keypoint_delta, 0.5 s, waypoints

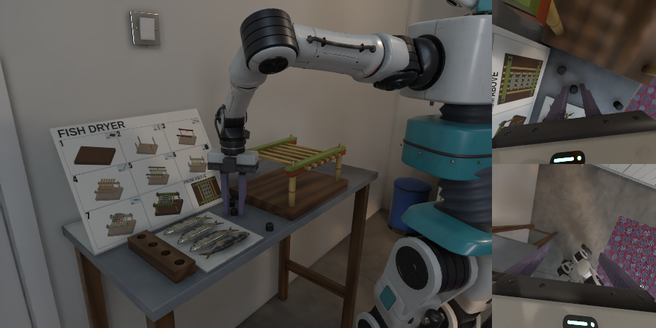R 727 149 1131, 0 100 0, 82 0 -57, 128. L -35 395 812, 0 100 0, 98 0 -22, 32. Base. Camera 412, 0 31 95, 100 0 0

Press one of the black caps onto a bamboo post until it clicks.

R499500500501501499501500500 L500499500469501507531500493 B500500500
